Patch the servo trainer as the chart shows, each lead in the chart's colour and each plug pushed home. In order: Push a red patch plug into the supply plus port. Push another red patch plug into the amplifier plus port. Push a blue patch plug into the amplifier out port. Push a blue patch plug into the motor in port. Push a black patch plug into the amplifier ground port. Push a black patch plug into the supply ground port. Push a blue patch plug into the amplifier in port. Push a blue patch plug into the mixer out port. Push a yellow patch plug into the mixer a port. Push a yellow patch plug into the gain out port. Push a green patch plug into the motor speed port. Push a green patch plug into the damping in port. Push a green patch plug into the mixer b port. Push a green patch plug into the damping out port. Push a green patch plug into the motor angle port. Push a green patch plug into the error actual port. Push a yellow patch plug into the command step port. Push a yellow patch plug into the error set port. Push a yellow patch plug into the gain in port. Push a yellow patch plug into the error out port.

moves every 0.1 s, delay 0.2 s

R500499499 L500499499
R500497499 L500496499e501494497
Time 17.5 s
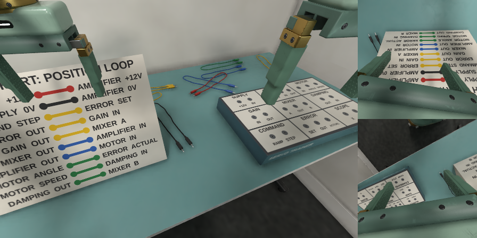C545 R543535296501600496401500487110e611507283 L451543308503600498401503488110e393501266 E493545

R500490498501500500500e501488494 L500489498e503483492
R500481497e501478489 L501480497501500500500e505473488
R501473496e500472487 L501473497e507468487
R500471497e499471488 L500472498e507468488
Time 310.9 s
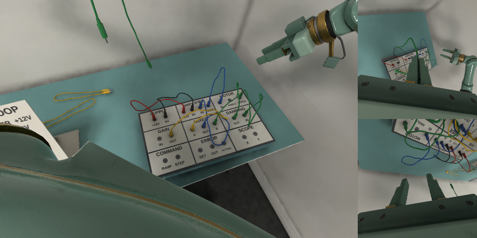C560 R562583353452582532447501415040e605552265 L462516346547577543588458479003e390531316 E526560

R494500490 L527499495501503499500
R493500486 L542498493501505498500
R493499484 L551497492502506498500
R492499483 L554495490502507497500
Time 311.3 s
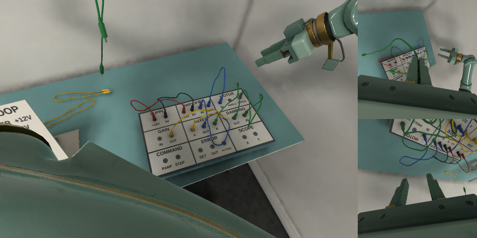C560 R559584349452582532446502416040e607553262 L475516344551576541586457474003e397530321 E526560

R492499482 L552494488501507497500
R492499482 L551495489501507497500
R492499482500500501500 L552497491501507497500e546501520
R492499482 L553499491502507496500
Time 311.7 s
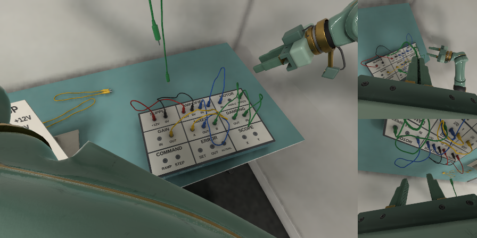C560 R556583341452582532446502416040e611554258 L497514339557574537582455465003e414527332 E526560

R491499481 L554499490501507496500
R489499482 L553497490501507497500
R489499484 L551496492501507497500
R488500490500500500500 L546498494502506497500e546507504
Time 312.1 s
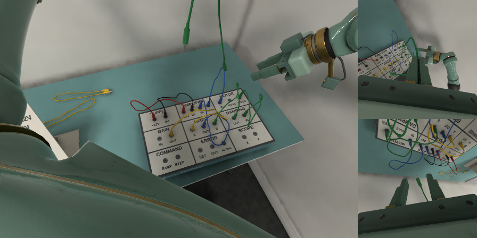C560 R552583334452581533446502416040e615555253 L519514336563571531576452456003e434528337 E526560

R487500496 L541500495501505497500
R488499500 L532500496501504497500
R491499502 L522500498501503498500
L511500499
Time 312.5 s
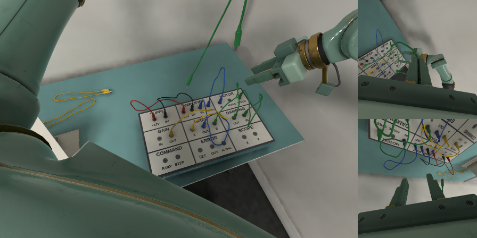C560 R548583333452581533446502416040e614556253 L534514334567569528572451451003e451530338 E526560

R499499501
hold
hold
hold
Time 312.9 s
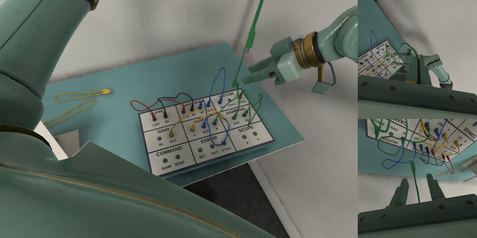C560 R547583333452581533446501416040e614556254 L537514334568568527571450450003e454531338 E526560

hold
hold
L499499499
hold
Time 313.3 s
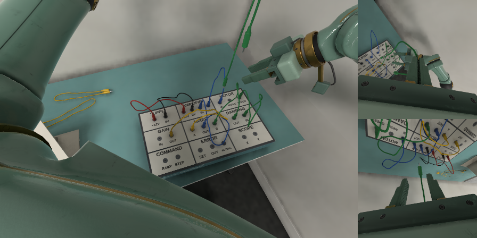C560 R547583333452581533446502416040e614556254 L537514334568568527571450450003e454531338 E526560

hold
hold
hold
hold
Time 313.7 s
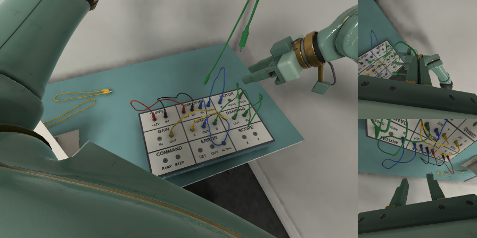C560 R547583333452581533446501416040e614556254 L536514334568568527571450450003e454531338 E526560

hold
hold
hold
hold
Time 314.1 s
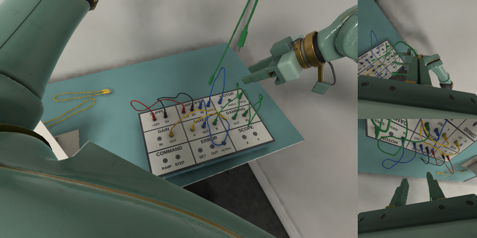C560 R547583333452581533446501416040e614556254 L536514334568568527571450450003e454531338 E526560

hold
hold
hold
hold
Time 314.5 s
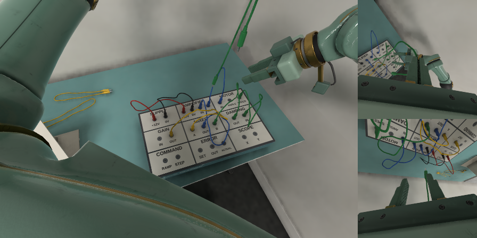C560 R547583333452581533446502416040e614556254 L536514334568568527571450450003e454531338 E526560

hold
hold
hold
hold
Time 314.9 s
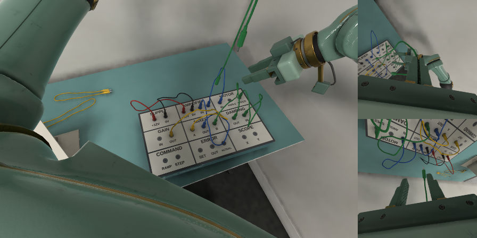C560 R547583333452581533446502416040e614556254 L536514334568568527571450450003e454531338 E526560

hold
hold
hold
hold
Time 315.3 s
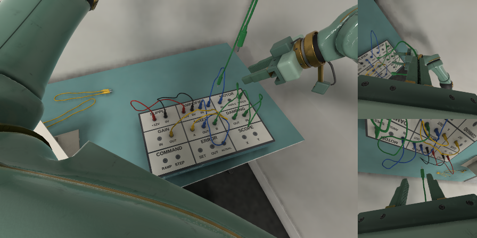C560 R547583333452581533446502416040e614556254 L536514334568568527571450450003e454531338 E526560

hold
hold
hold
hold
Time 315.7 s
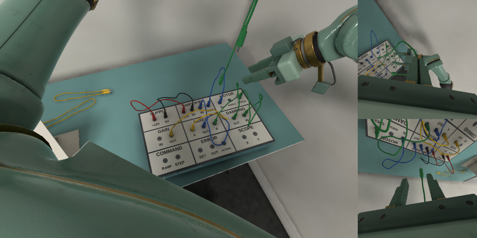C560 R547583333452581533446502416040e614556254 L536514334568568527571450450003e454531338 E526560

hold
hold
hold
hold
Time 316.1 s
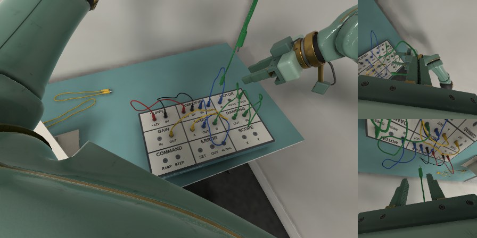C560 R547583333452581533446502416040e614556254 L536514334568568527571450450003e454531338 E526560

hold
hold
hold
hold
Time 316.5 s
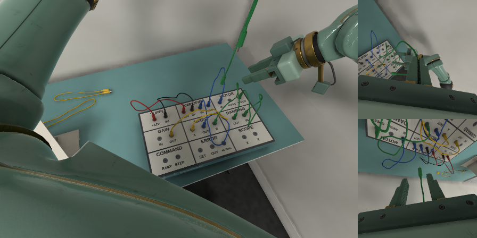C560 R547583333452581533446502416040e614556254 L536514334568568527571450450003e454531338 E526560

hold
hold
hold
hold
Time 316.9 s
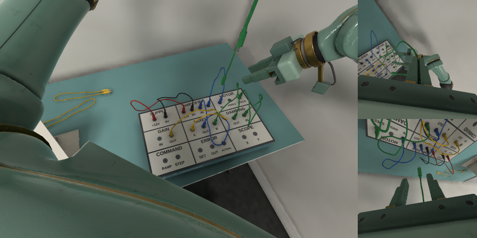C560 R547583333452581533446502416040e614556254 L536514334568568527571450450003e454531338 E526560

R490512504
R480524509499500499500
R475528513
R476525514
R480517511
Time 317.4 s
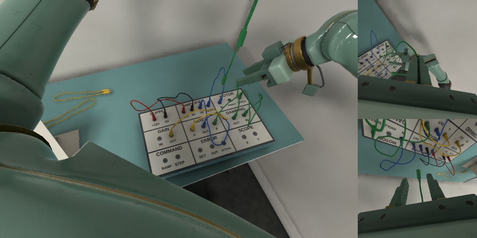C560 R542590336452582532446501416040e608560259 L536514334568568527571450450003e454531338 E526560

R485509508
R491503504
R497501501
hold
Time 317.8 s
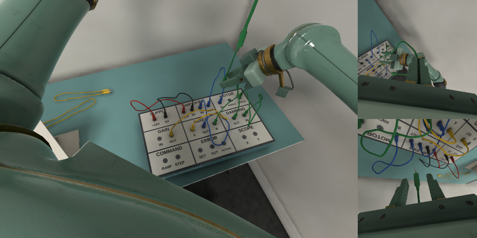C560 R534596341452582532446501416040e603562262 L536514334568568527571450450003e454531338 E526560

hold
R500499500500500499460
hold
R500499500500500500500
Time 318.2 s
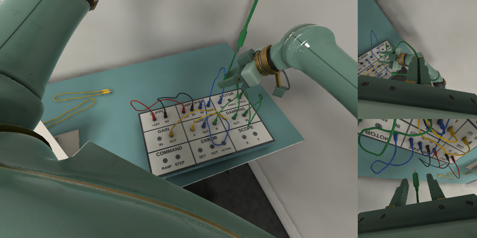C560 R534596341453582532446501416012e603562263 L536514334568568527571450450003e454531338 E526560

hold
R500500499
hold
hold
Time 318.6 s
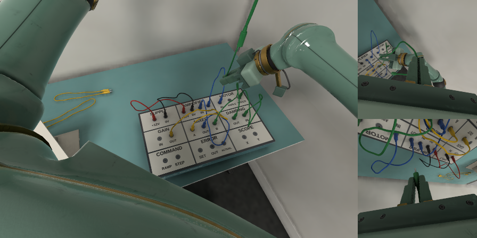C560 R534596341453582532446501416011e603562263 L536514334568568527571450450003e454531338 E526560

hold
R510502506 L505509505498502499500
R520506513 L510519512496504499500
R529510520 L516529520495506499500
R533514523501501501500 L518536522494507499500e515541496
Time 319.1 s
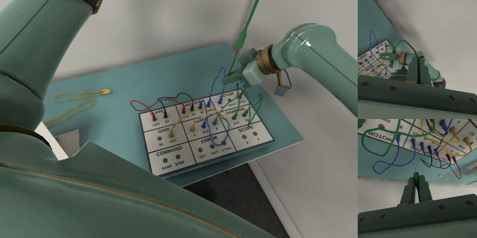C560 R538598343452582531446501416011e603563263 L539518336569569523569448449003e455536338 E526560

R530520521 L514543519494507499500e511546493
R523527516 L507549514495506499500e502547491
R513532510 L498551507496505499500e493546490
R505537505 L492551500495505499500e488544488
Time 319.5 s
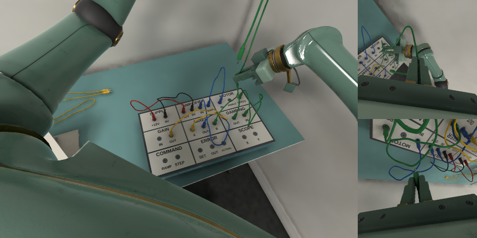C560 R550606352451581532446501416011e600565264 L544535344571569510563443447003e458553335 E526560

R500536502 L492547498495505500500e488538487
R499532501 L494542499495505501500e490532487
R500527500 L496533499496504501500
R501520500 L497522499497503500500
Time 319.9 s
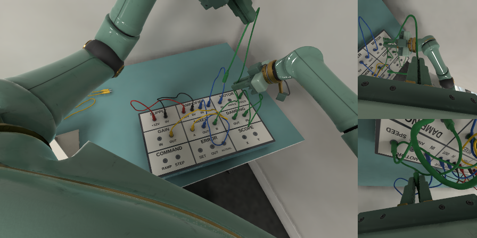C560 R551621353452581532446501416011e595571264 L541555344572569500559439447003e454570330 E526560

R501511499 L499511498
hold
hold
hold
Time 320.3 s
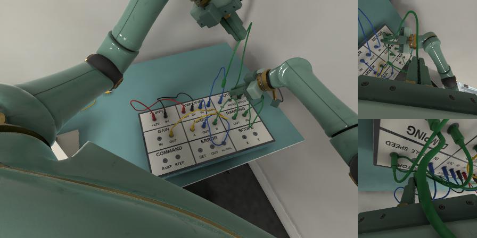C560 R551626353452581533445501416011e593574264 L541561344572569496557438447003e453574328 E526560

hold
hold
hold
hold
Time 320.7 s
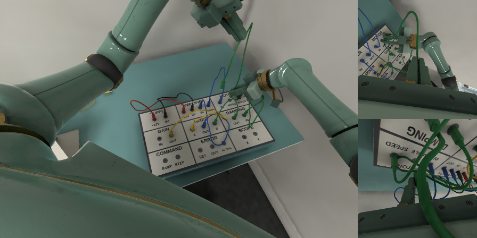C560 R551626353452581533445501416011e593574264 L541561344572569496557438447003e453574328 E526560

hold
hold
hold
hold
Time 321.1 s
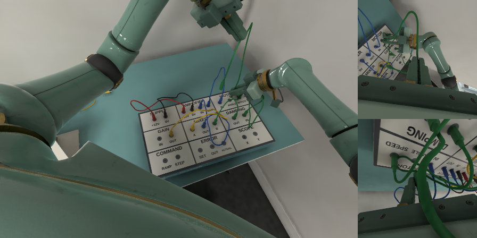C560 R551626353452581533445501416011e593574264 L541561344572569496557438447003e453574328 E526560

hold
hold
R494499501
R490499502
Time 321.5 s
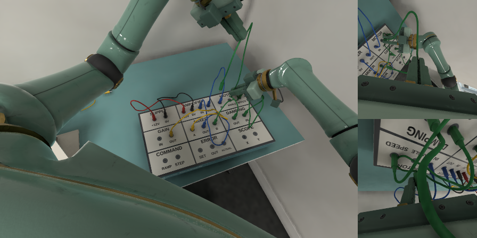C560 R551626353452581533445501416011e593574264 L541561344572569496557438447003e453574328 E526560

R488499504
R490501504
R493506502
R498510500
